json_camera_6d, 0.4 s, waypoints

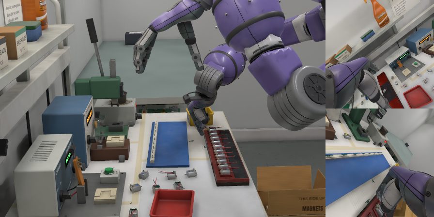R 126 75 1592, 24 92 31, -38 -21 90, 0, tips 21 44 80, 17 49 125, 6 44 74, -10 40 66. L 15 -87 1002, 2 96 28, 100 -1 -6, 96, tips 15 12 123, 21 -106 124, 4 -106 125, -13 -107 122. Base. Camera 570, -3 -96 -28
{"right": {"position": [0.126, 0.075, 1.592], "rotation": [-0.896, 0.331, -0.297, -0.377, -0.211, 0.902], "gripper": 0.000, "thumb": [0.021, 0.044, 0.080], "index": [0.017, 0.049, 0.125], "middle": [0.006, 0.044, 0.074], "ring": [-0.010, 0.040, 0.066]}, "left": {"position": [0.015, -0.087, 1.002], "rotation": [0.053, -0.285, 0.957, 0.998, -0.008, -0.058], "gripper": 0.096, "thumb": [0.015, 0.012, 0.123], "index": [0.021, -0.106, 0.124], "middle": [0.004, -0.106, 0.125], "ring": [-0.013, -0.107, 0.122]}, "base": [0.000, 0.000, 0.000]}

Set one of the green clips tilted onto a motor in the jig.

{"right": {"position": [0.128, 0.075, 1.583], "rotation": [-0.547, 0.351, -0.760, -0.836, -0.204, 0.509], "gripper": 0.000, "thumb": [0.021, 0.044, 0.081], "index": [0.017, 0.048, 0.124], "middle": [0.006, 0.044, 0.075], "ring": [-0.010, 0.040, 0.066]}, "left": {"position": [0.015, -0.088, 1.002], "rotation": [0.053, -0.284, 0.957, 0.998, -0.010, -0.058], "gripper": 0.096, "thumb": [0.015, 0.012, 0.123], "index": [0.021, -0.106, 0.124], "middle": [0.004, -0.106, 0.125], "ring": [-0.013, -0.107, 0.122]}, "base": [0.000, 0.000, 0.000]}
